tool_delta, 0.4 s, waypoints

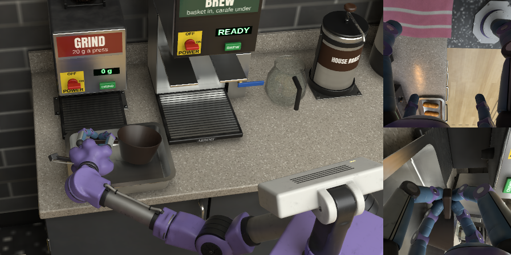R -215 1396 1425, 2 29 96, 79 -59 16, 18, tips 0 -20 176, 18 3 175, 3 18 175, -18 -2 175. L -275 1245 581, 0 100 0, 52 0 85, 195, tips 0 110 179, 110 0 179, 0 -110 179, -110 0 179. Camera 1498, 4 68 73, 100 -6 0

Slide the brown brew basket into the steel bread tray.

R501498498503498499503t500499500i501500500m500502500r498501500 L500500500
